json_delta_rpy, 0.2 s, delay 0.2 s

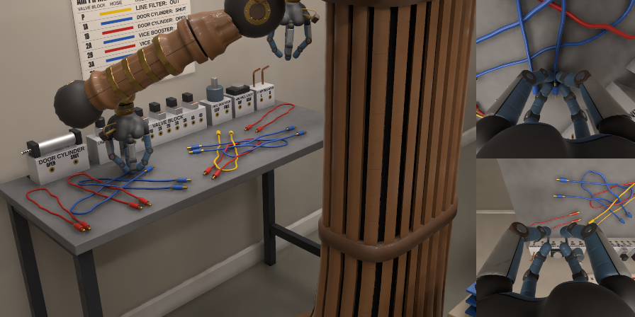R 569 -367 275, 11 1 -99, 70 71 8, 33, tips 0 -26 178, 26 0 179, 0 26 179, -26 0 179. L 662 245 19, 0 0 -100, 40 92 0, 18, tips 0 14 180, 16 -1 179, 0 -23 179, -22 0 179. Base. Camera -835 1109 766, 69 -60 -40, -67 -74 -4

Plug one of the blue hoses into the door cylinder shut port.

{"left": {"grip": 0.00, "thumb": {"thumb_x": 0.0, "thumb_y": -4.5, "thumb_z": -0.7}, "index": {"index_x": 2.2, "index_y": 0.4, "index_z": -0.9}}}
